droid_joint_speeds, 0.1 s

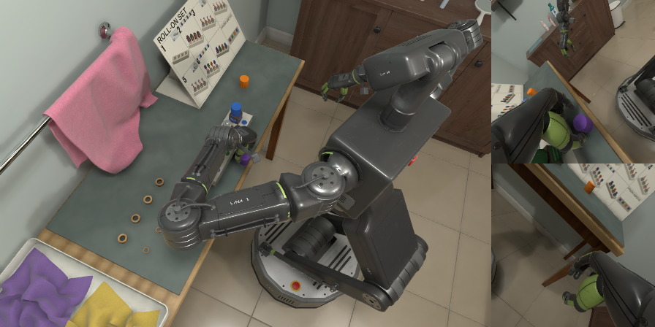R joints 31 91 -80 113 -120 9 -172, 317 -382 717, 0 0 -100, 87 49 0, 33, tips 15 23 124, 23 71 125, 6 71 125, -10 41 66, -21 39 60. L joints 87 64 -105 128 92 -42 -25, 332 139 850, 0 0 -100, -13 99 0, 34, tips 15 -13 124, 15 -81 126, 7 -44 74, -10 -41 66, -21 -39 59. Torso joints 373. Base. Camera -45 611 1836, 31 -39 -87, -71 -70 6

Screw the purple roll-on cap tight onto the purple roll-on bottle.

[0.00, 0.00, 0.00, 0.00, 0.00, 0.00, 0.00, 0.66, 0.000, 0.000, 0.000, 0.000, 0.000, 0.000, 0.000, 0.000, 0.000, 0.000, 0.000, 0.000, 0.000, 0.000, 0.000, -0.13, -0.05, -0.05, -0.07, -0.12, 0.10, -0.01, 0.65, 0.000, 0.000, 0.000, 0.000, 0.000, 0.000, 0.000, 0.000, 0.000, 0.000, 0.000, 0.000, 0.000, 0.000, 0.000, 0.000, 0.000, 0.000, 0.00]
